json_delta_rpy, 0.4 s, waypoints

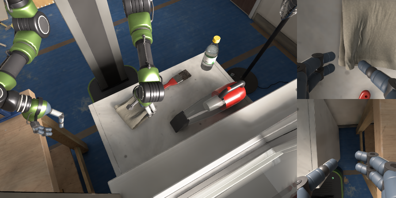R 472 -330 952, 31 1 -95, 3 -100 0, 30, tips 0 -24 146, 12 23 147, -12 23 147. L 527 42 846, 8 2 -100, -98 -21 -8, 39, tips 0 29 145, 12 -27 146, -12 -27 147. Camera 866 -78 1633, -43 18 -89, 46 89 -5

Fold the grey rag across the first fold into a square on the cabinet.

{"right": {"grip": 0.23, "thumb": {"thumb_x": 0.0, "thumb_y": 0.1, "thumb_z": 0.0}, "index": {"index_x": 0.0, "index_y": 0.0, "index_z": 0.4}, "middle": {"middle_x": 0.0, "middle_y": 0.5, "middle_z": 0.1}}, "left": {"position": {"x": -9.2, "y": -8.3, "z": 18.3}, "rotation": {"roll": 0.8, "pitch": -4.1, "yaw": 0.1}, "thumb": {"thumb_x": 0.0, "thumb_y": -0.3, "thumb_z": 0.0}, "index": {"index_x": 0.0, "index_y": -0.1, "index_z": 0.0}, "middle": {"middle_x": 0.0, "middle_y": -0.1, "middle_z": 0.4}}}
